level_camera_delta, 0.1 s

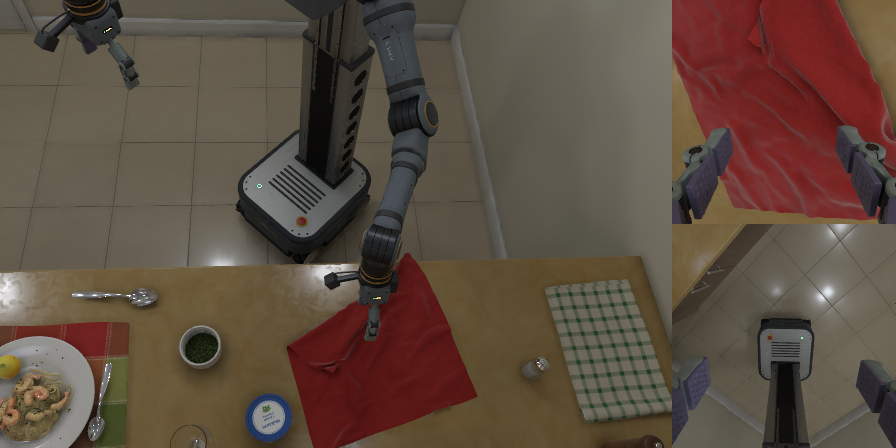R -342 815 718, 0 100 0, -75 0 66, 106. L 164 1157 368, 1 95 -31, -9 31 95, 80. Camera 1295, 7 89 45, 100 -8 0

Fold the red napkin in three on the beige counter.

R500500500500500500501 L456494467487511499500
